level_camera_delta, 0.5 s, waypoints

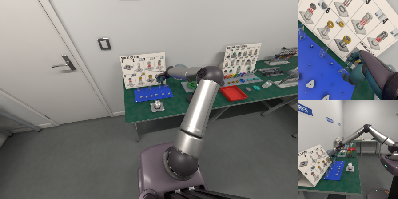R 106 664 722, 0 100 -1, -36 1 93, 32, tips 15 23 124, 24 70 125, 6 70 125, -10 40 66, -21 39 60. Base. Head -9 52. Camera 1516, 0 79 62, 100 0 0

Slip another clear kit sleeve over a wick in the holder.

R501504501500500500494t500504500i500495500m500495500r500500499l500500500
